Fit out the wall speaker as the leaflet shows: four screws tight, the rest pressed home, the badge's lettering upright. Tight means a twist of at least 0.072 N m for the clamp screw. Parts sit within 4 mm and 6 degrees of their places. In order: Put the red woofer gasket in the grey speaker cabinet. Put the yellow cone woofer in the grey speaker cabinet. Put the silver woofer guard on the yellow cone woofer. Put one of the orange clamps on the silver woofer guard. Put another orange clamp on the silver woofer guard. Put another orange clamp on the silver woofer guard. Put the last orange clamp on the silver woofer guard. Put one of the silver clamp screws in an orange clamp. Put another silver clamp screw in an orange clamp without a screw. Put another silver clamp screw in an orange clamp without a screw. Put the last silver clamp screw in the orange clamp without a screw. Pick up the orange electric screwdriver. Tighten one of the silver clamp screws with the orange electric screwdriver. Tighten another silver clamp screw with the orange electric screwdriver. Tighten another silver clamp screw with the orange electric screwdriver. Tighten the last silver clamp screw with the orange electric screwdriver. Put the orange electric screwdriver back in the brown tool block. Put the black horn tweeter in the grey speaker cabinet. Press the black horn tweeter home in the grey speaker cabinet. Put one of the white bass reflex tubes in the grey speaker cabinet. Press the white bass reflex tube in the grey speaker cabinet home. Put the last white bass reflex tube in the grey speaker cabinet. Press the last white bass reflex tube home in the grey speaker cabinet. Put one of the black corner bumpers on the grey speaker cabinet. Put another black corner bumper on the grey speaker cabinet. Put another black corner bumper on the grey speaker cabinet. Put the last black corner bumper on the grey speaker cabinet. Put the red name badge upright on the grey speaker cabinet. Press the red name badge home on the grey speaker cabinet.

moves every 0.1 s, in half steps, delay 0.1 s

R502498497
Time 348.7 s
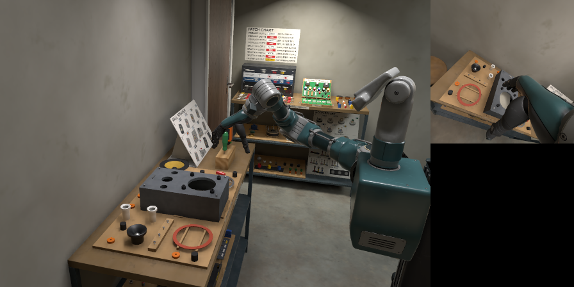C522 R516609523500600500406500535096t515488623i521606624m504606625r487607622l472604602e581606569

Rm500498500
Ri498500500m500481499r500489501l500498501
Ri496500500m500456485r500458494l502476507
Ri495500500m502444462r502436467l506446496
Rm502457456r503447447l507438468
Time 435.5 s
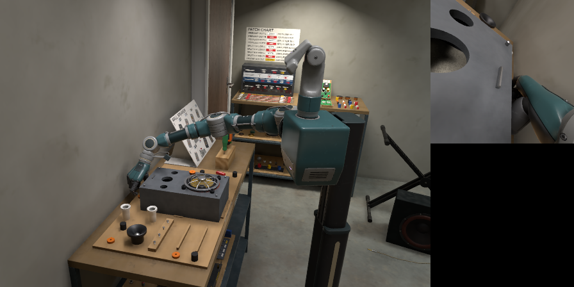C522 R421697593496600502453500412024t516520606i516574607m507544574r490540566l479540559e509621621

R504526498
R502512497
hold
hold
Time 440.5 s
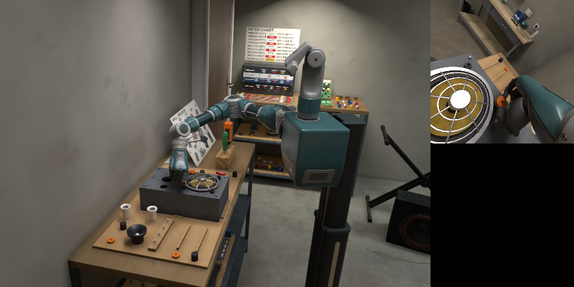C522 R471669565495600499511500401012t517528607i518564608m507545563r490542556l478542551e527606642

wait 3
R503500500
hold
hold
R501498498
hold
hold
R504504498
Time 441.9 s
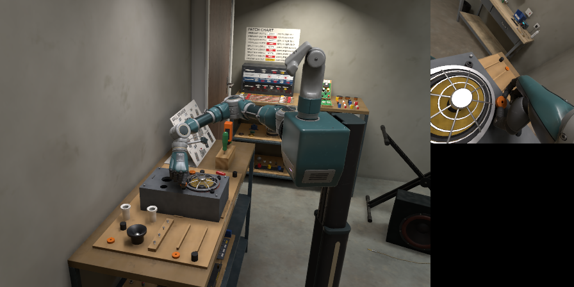C522 R471670566496600499511500401012t517528607i518564608m507545563r490542556l478542551e527607642

hold
hold
R502500497t500503498i501496498
Rt499500500i500499500
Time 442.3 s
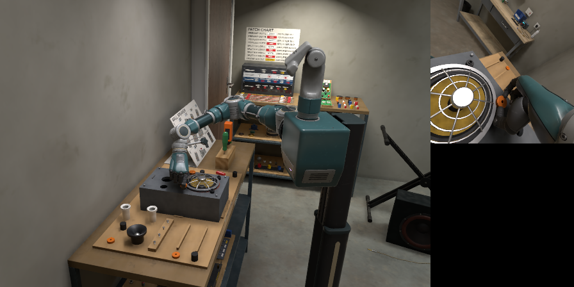C522 R471671566495600499511500401012t518528606i517565608m507545563r490543556l478542551e527607642

Rt500499500i500501500
Rt500498500i500501500
Rt500497501i500502500
Rt500496501i500503500
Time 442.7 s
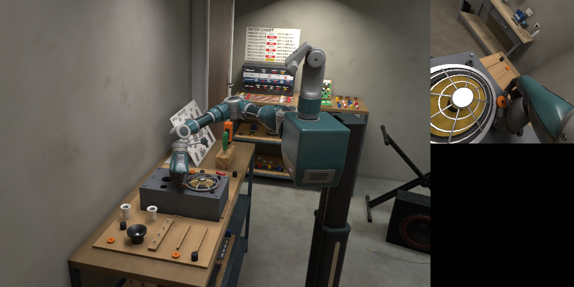C522 R471671566495600499511500401014t518527607i517566608m507545563r490543556l478542551e527607642

Rt499492501i499508499m500499504r500498503l500499501
Rt499495500m500499506r500497504l501497503
Rt499497499i499504500r500498506l501498505
Ri500501500m500500506r500500504l500499503
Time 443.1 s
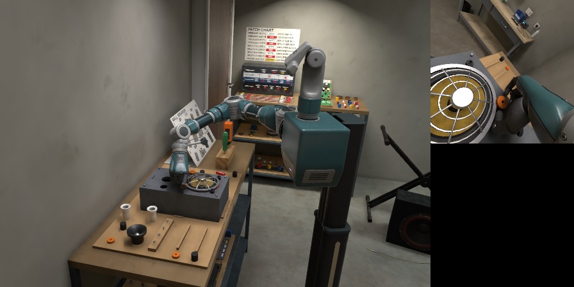C522 R471671566496600499511500401024t517520607i517574607m507544567r490540559l478540553e527607642

R501492498m500500506r500500503l500500502
R502480497502506501500r500500502l500500502
R503462490500516500500r500500502
R503448477500528500500r500500502
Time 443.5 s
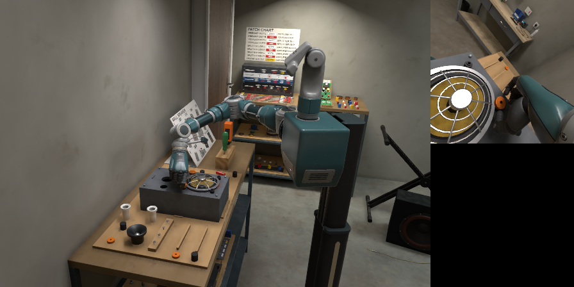C522 R471669565495600500509500400024t517520607i517574608m507544573r490540563l478539557e527607642

R502454456500536500500r500500502l501500502
R504480434501538498500m500500501r500500502
R503514416500538497500e464492474
R502538407498538499500l500500501
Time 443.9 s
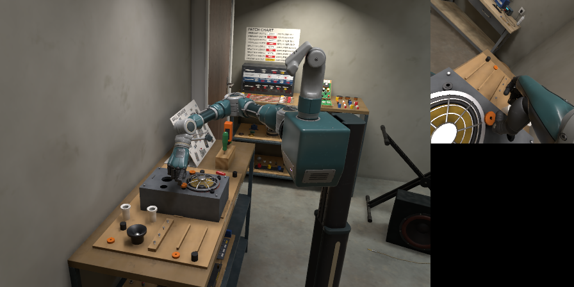C522 R471663556496600501485500401024t517520607i517574608m507544574r490540566l479539559e526604642

R501550402498536499500
R502556400498536499500
R502558397498536499500
R505558397500536500500
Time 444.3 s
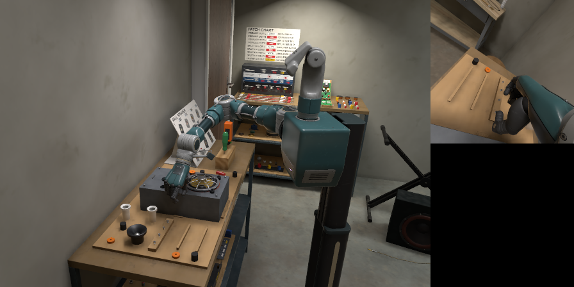C522 R471673537498600501460500408024t517520607i517574608m507544574r490540566l479539560e515605633

R506556398500538500500
R504556398500538500500
R502558400497538500500e459566409
R503558403497536500500
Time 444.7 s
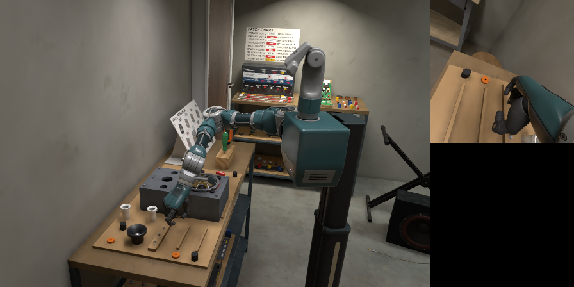C522 R471684517500600501439501421024t517520607i517574608m507544574r490540566l479539560e504615617

R504552411500534500500
R502546423500528500500
R501536440499522502500
R501524460499514502500
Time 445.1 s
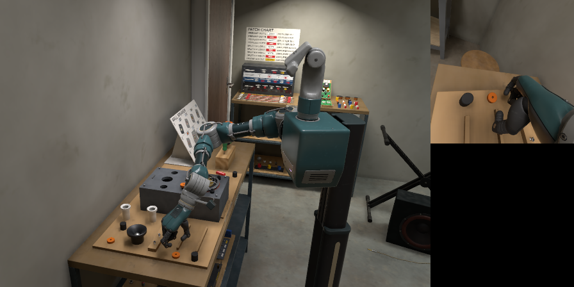C522 R471694500500600500423500436024t517520607i517574608m507544574r490540566l479539560e499627599

R502512478500508500500
hold
hold
hold
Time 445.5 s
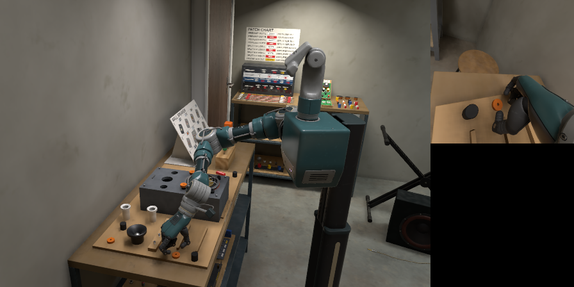C522 R471696496501600500420500440024t517520607i517574608m507544574r490540566l479539560e498631593

hold
R502512497
R504524498
R504530498e504512495
R503526500e502508494
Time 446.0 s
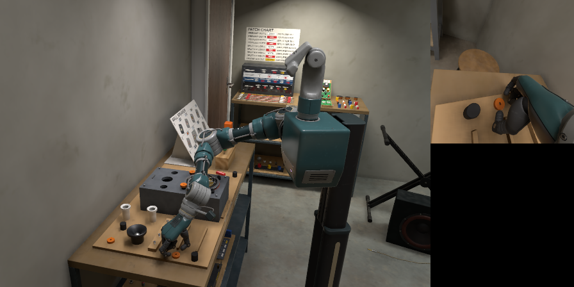C522 R471699496501600500420500440024t517520607i517574608m507544574r490540566l479539560e499632592

R501516498
hold
hold
Rt500503500i500498501
Rt500505500i500495501
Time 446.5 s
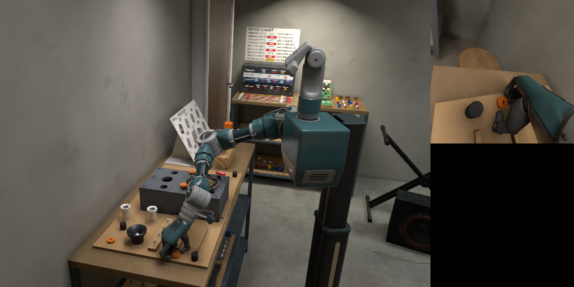C522 R471702496500600500420500440024t517520607i517573607m507544574r490540566l479539560e499634592

hold
Rt501504500i501495500
Ri501495500
Ri501495500
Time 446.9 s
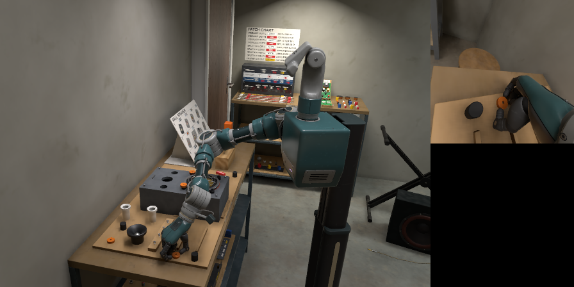C522 R471702496500600499420500440016t517525607i517569608m507544574r490540566l479539560e499634592

R503500500t500502500i500495500
Rt500503500i500495500
Rt500499499i500499499
Rt500502498i501497498m500500498r500500499l500500499
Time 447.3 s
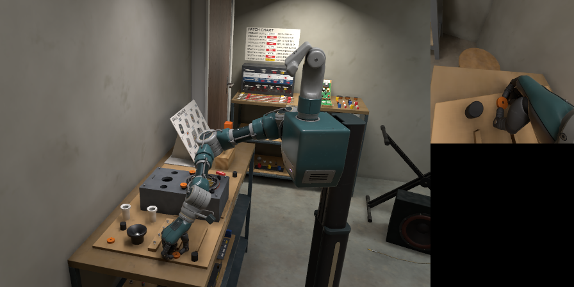C522 R471702496501600500420500440013t517527607i517565608m507544574r490540566l479539560e499634592

R501498498t500505497i501494497m500500497r500500497l501500497
R501484498t500507497i501493497m500500497
R501470498t500507498i501492497m500500497r500500497
R501466498i502491497m500500497r500500497l501501497
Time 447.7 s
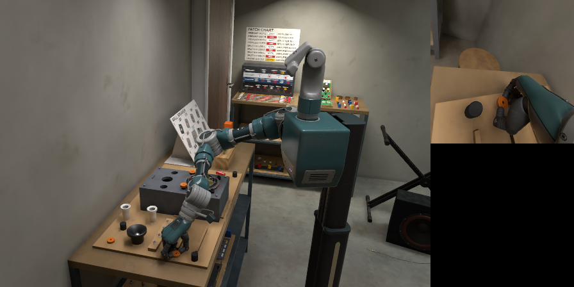C522 R471701496501600500420500440012t518528606i518565608m507544572r490540563l479539557e499633592

R504470498m500500497
R504482498m500500497r500500497
Ri501491496m500500497r500500497l500500498
hold
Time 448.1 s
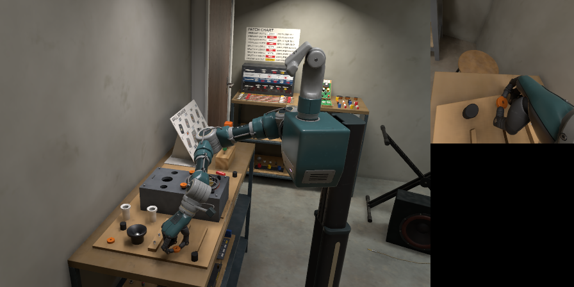C522 R471696496501600500420500440011t518528606i518565608m507544568r490540560l479540554e498631593

Rm500500497r500501497l500500498
hold
R505496504
R510490516502496501500m500501498r500501499l500501499
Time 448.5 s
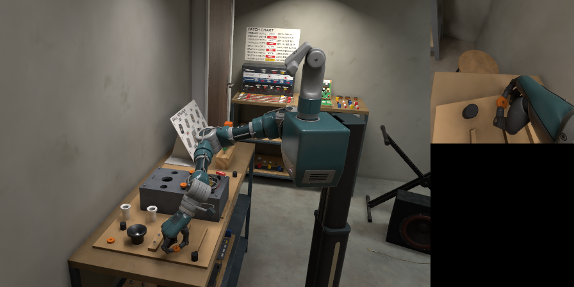C522 R471696496501600500420500440011t518528606i517565608m507544565r490541557l479540552e498631593

R519478538500492503500
R529462564500486503500e513466574
R540450582499482502500r499501499l500501499e523454594
R549446592500480500500e532448604
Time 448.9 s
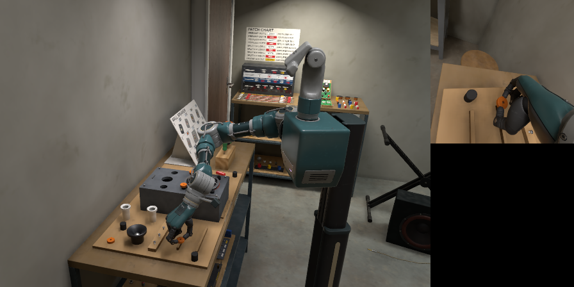C522 R475690505499600500424499435012t518528606i517565608m507545563r490542557l478541551e500627601

R552448595500480500500e545452607
R550446595500478500500e555446607
R547446596500478500500e567440606
R544446596502478501500
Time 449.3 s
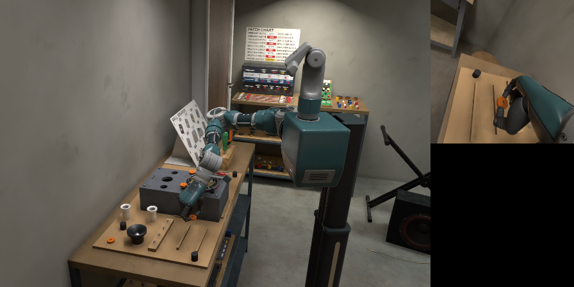C522 R485679525498600499434498424012t518528606i517565608m507545563r490542556l478542551e508617622

R543446597502480501500
R544446599500480500500
R544448596500480500500
R542452586499480502500
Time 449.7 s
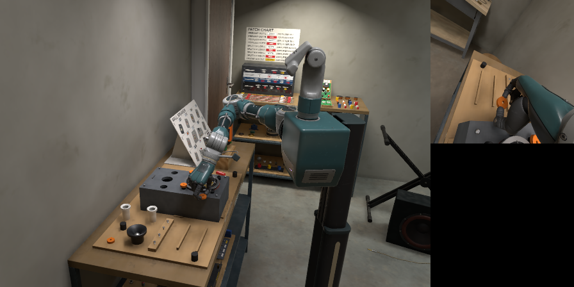C522 R493669545497600499446497416012t518528606i517565608m507545563r490542556l478542551e526607642

R537472570499480502500
R529500551500482500500
R518522532501484498500
R507530513500488500500
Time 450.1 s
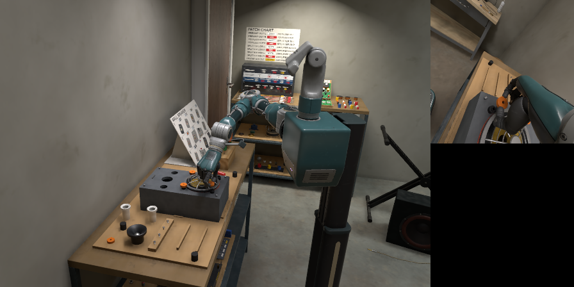C522 R500665558496600498457496410012t518528606i517565608m507545563r490542556l478542551e546603653

R503524502500494500500
hold
R504502498
hold
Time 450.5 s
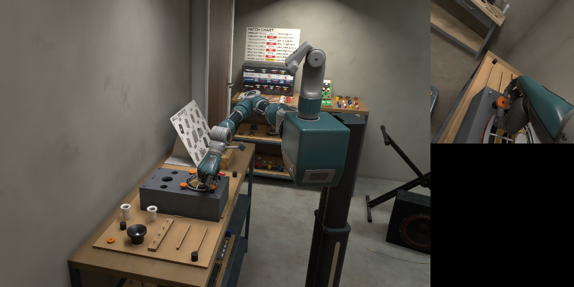C522 R500669559496600497461496408012t518528606i517565608m507545563r490542556l478542551e548604653

hold
R507500498
hold
R507500498
hold
